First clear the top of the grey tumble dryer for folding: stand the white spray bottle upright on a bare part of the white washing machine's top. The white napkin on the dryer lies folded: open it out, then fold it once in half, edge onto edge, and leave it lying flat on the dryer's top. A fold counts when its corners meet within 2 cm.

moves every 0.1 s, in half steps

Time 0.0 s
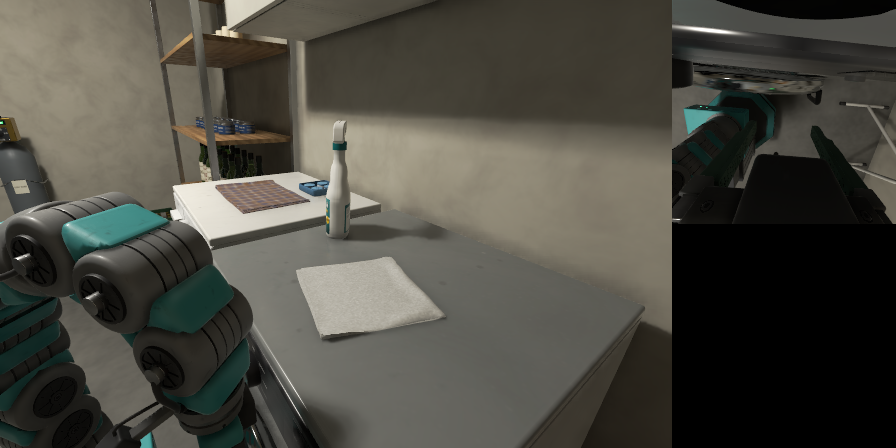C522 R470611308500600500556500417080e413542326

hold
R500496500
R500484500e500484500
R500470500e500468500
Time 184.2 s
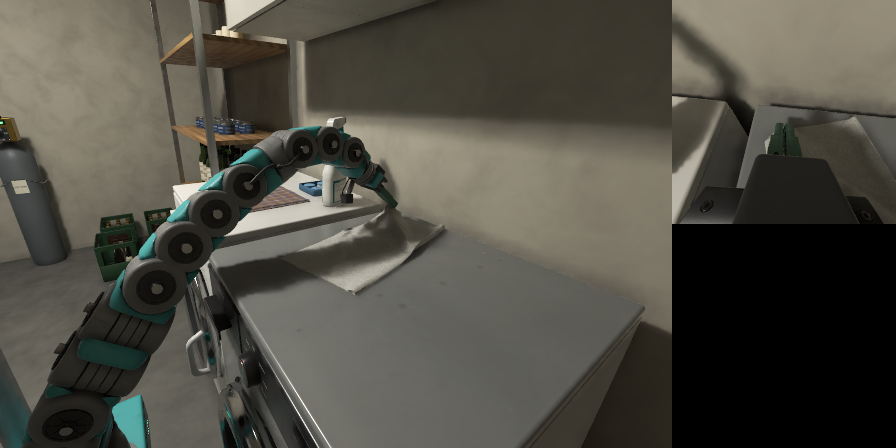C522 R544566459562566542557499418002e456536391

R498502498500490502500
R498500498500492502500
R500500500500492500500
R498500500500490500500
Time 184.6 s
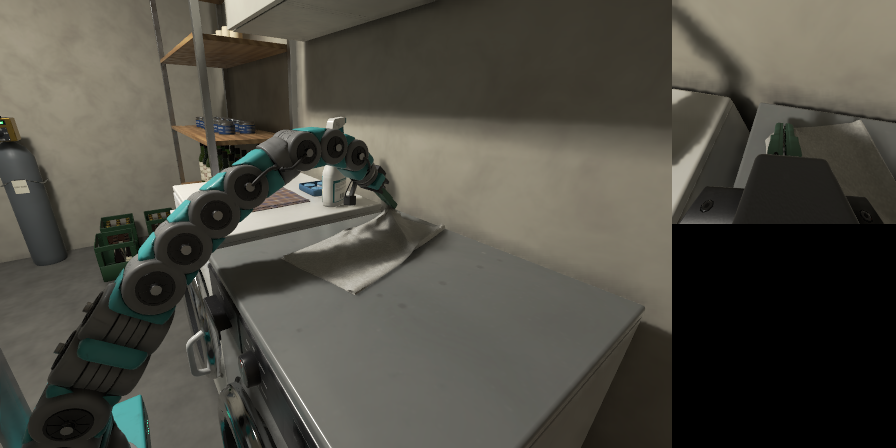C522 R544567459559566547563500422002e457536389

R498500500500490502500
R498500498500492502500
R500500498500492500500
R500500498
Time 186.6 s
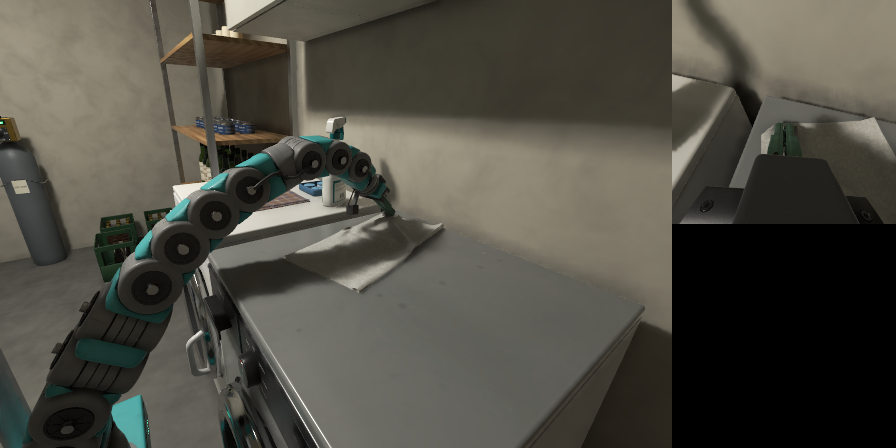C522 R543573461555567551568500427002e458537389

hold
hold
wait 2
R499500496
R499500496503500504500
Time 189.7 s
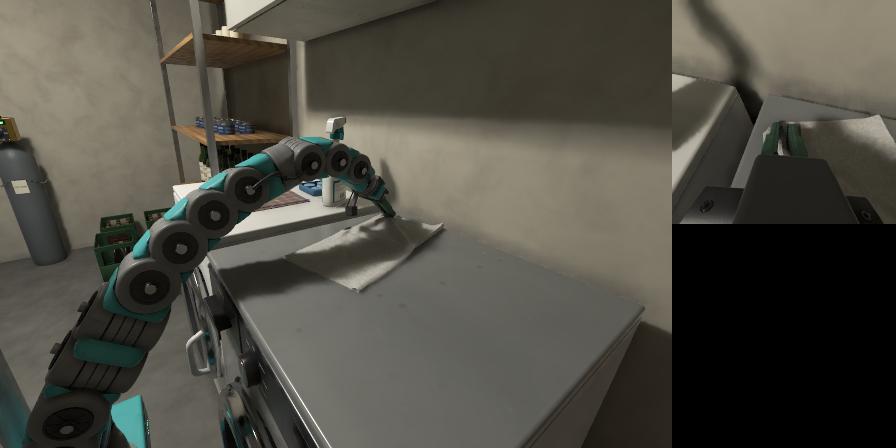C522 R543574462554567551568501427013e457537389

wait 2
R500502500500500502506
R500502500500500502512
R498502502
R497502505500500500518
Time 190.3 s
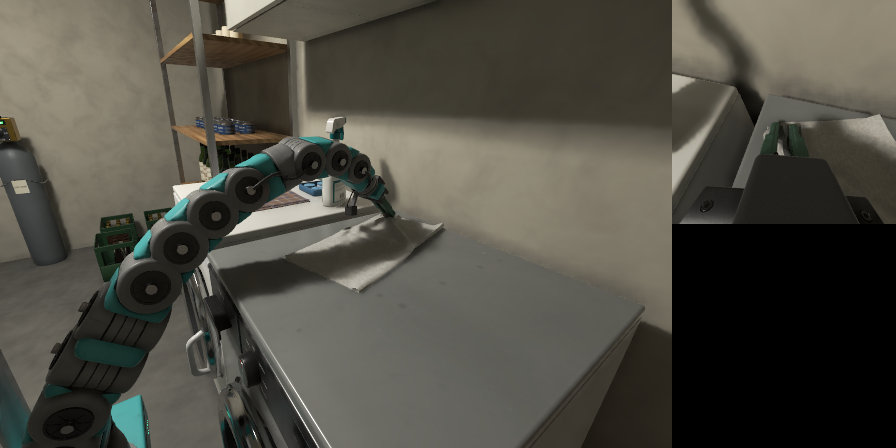C522 R542574462554567551568502427014e457537389

R497502505
R496502503
R496502503
hold
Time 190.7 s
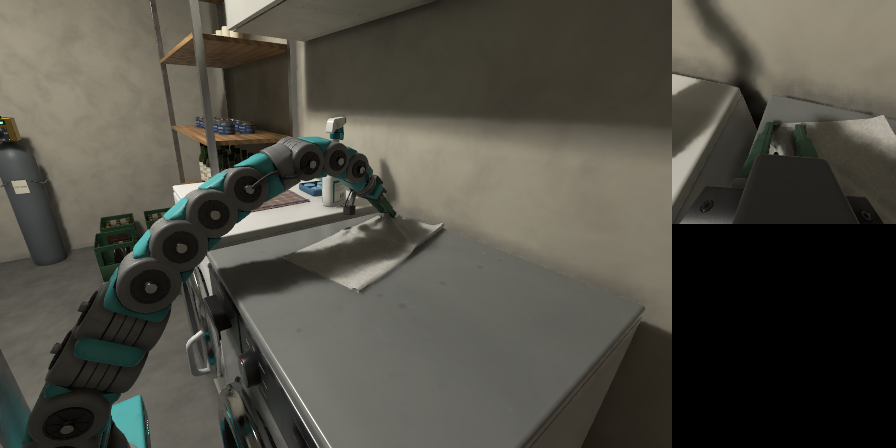C522 R541574463554567551568501426031e457537390

R498502502
hold
hold
hold
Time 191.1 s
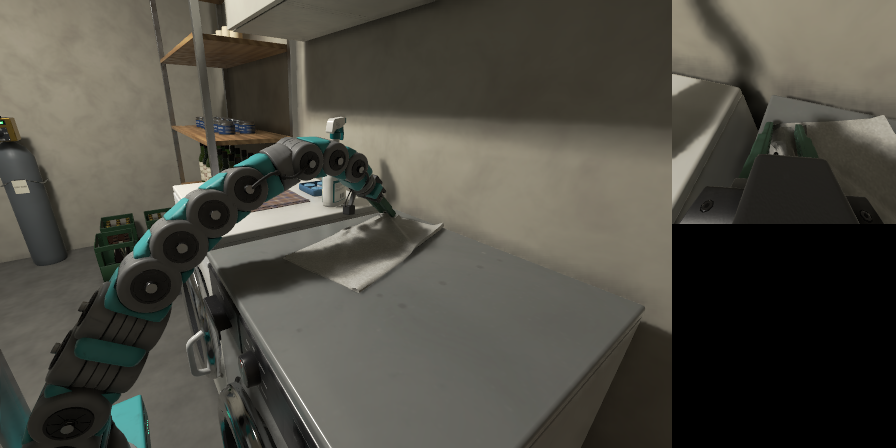C522 R541574464554567551568501426031e457537390

R499478496
R499458492500500500508
R495454481
R491458471502498498514
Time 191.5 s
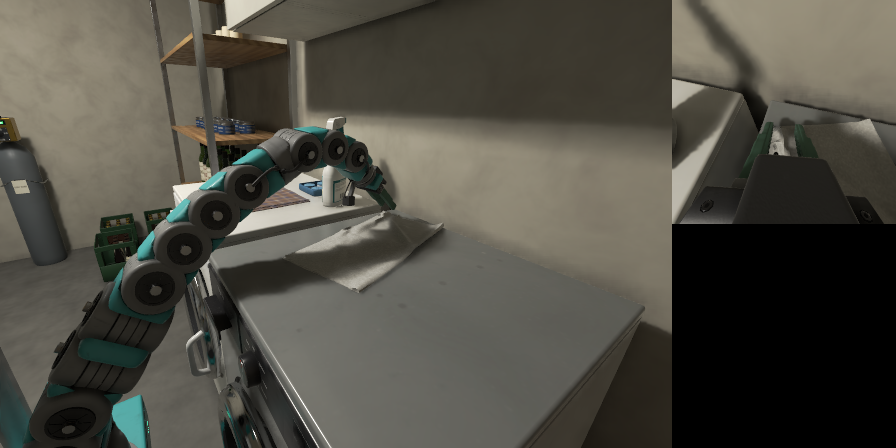C522 R541567461554567551568501427031e457536389

R491464467
R491470471500500498500
R495484483
hold
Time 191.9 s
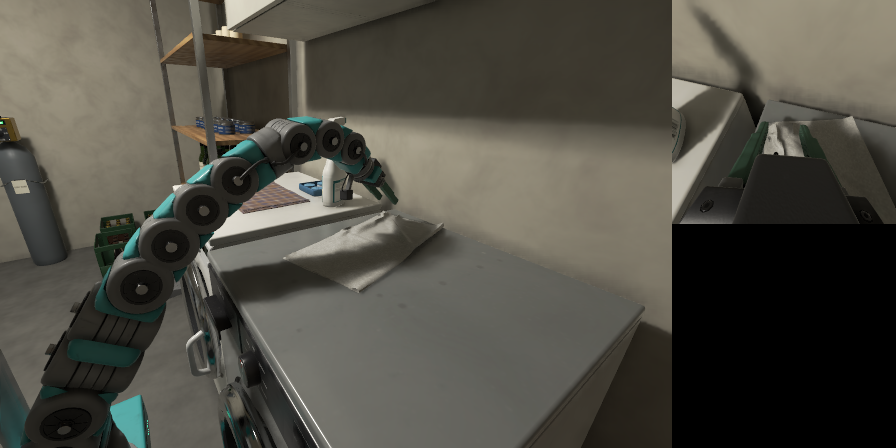C522 R539562457555566551568500427045e454532385

R500500498500500500500
hold
hold
hold
R497484470500504500505
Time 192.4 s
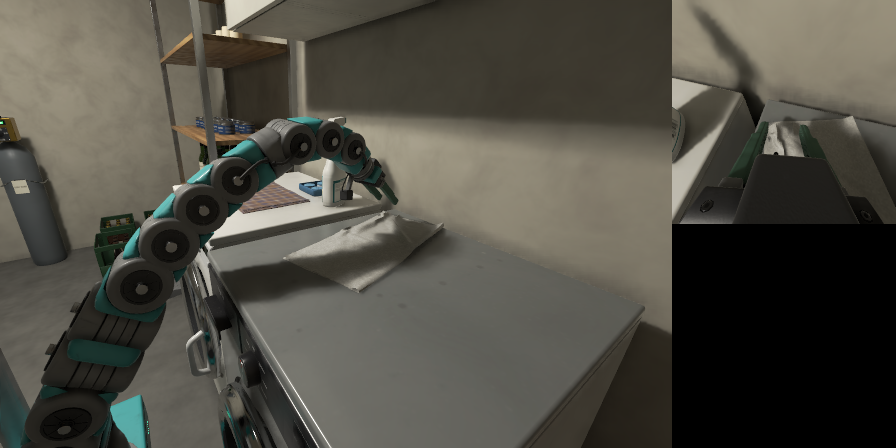C522 R539562457555566551568500427045e454532385

R493470440500510500513
R487458417500514500500
R485454409500514500520
R489452405500514500500
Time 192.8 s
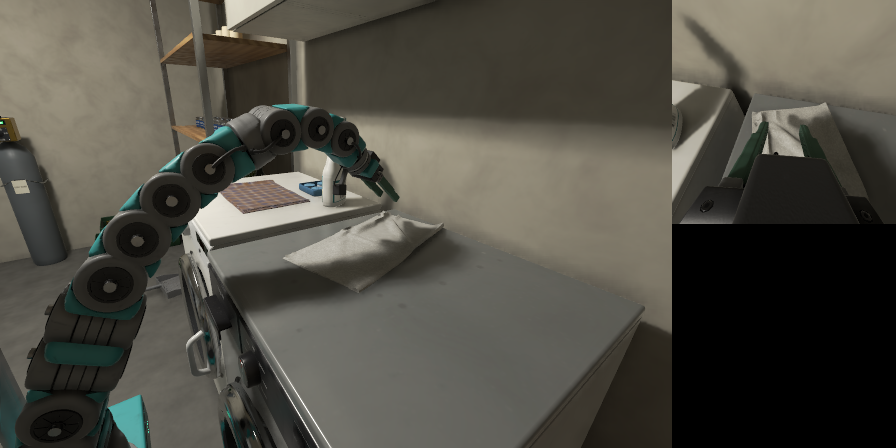C522 R537554441559566547562500421045e446524376

R490456400498516500522
R494468398498516502500
R495474395498516502513
R495478393498514502500
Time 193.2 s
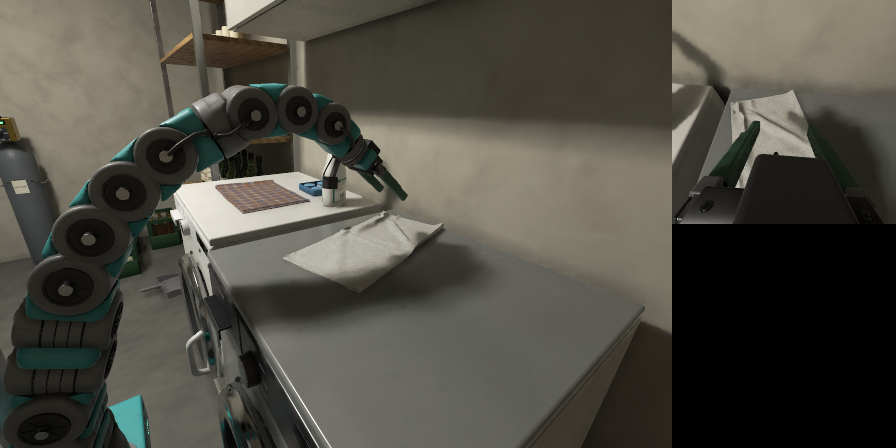C522 R535546419564566540552500415069e438518365

R495484393497514505500
R495484391497514505500
R495482393499514504505
R497482393498516502500
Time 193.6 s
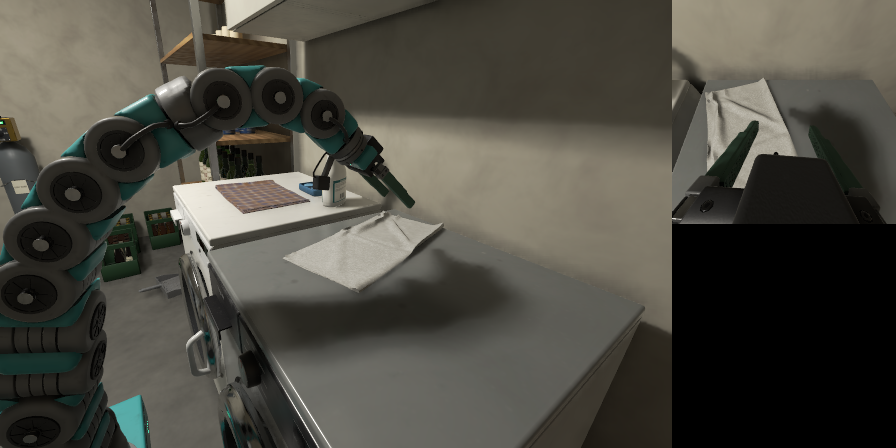C522 R533543396566568532543501410074e432514353

R497482393496516503500
R495480393496514503500
R495480393498514502504
R495482395499516504500
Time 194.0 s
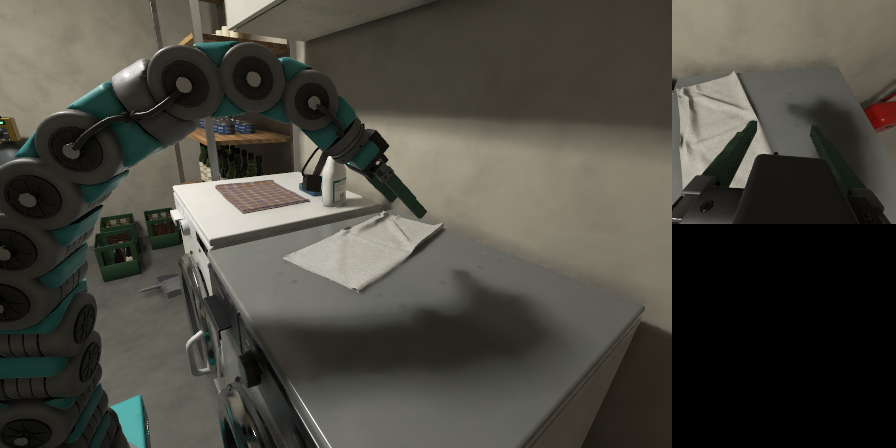C522 R533540373568569524534500406078e429512343

R496484399499514504500
R497486415498512502500
R496490438498510500500
R499496466
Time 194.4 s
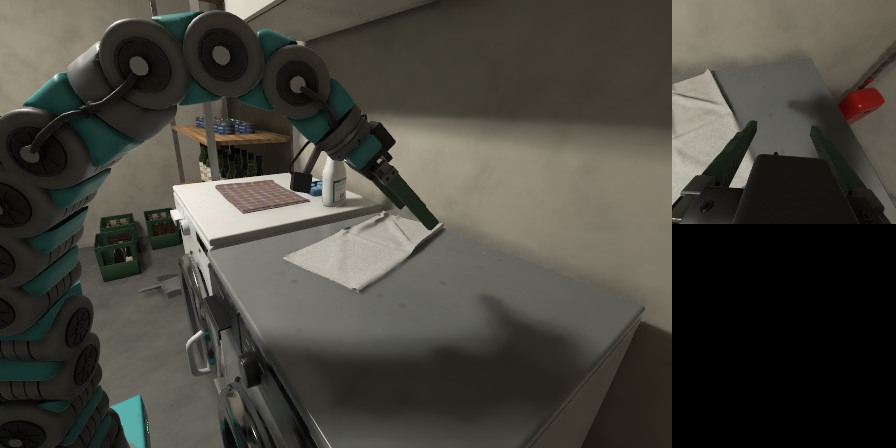C522 R532537356569570518526500403078e427510336

R500500486
hold
hold
hold
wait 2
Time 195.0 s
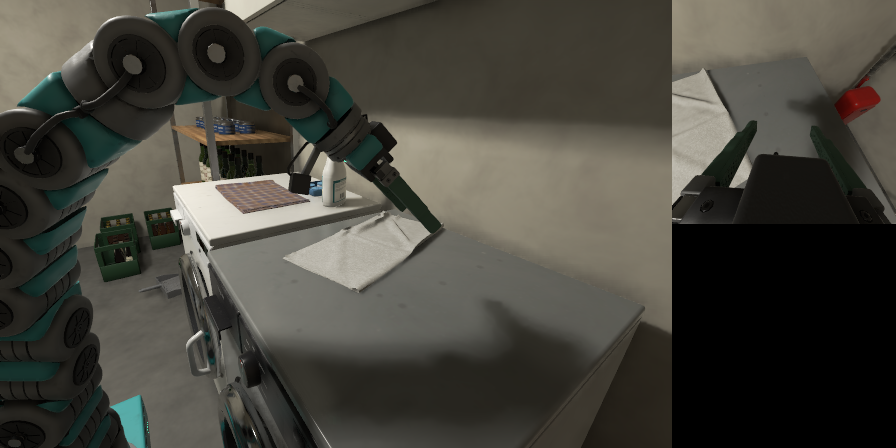C522 R532537353569570517524500403078e427511335

R498500500
hold
hold
hold
hold
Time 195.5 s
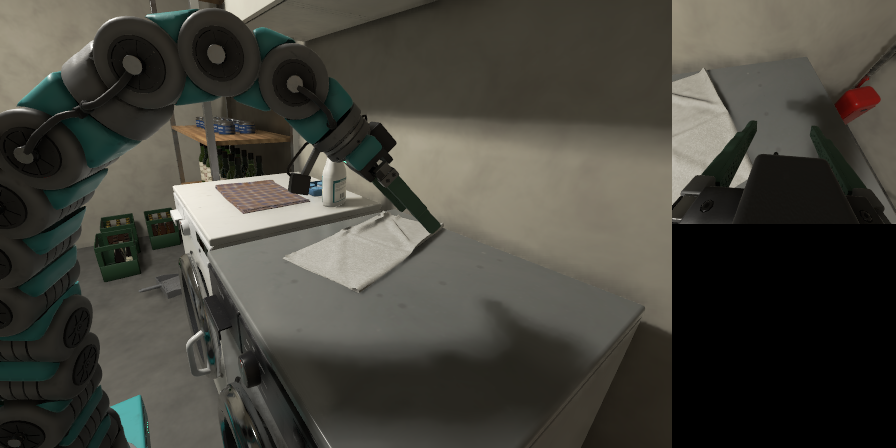C522 R532537353569570517524500403078e427510336

hold
hold
hold
hold
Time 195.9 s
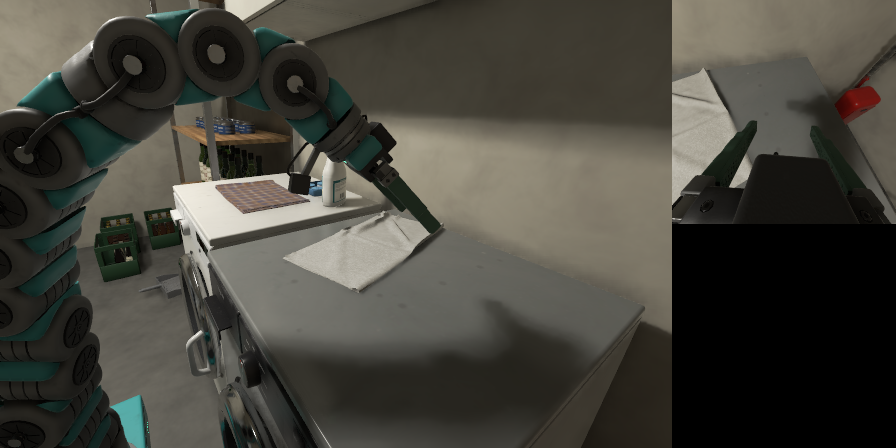C522 R532537354569570517524500403078e427511336

done
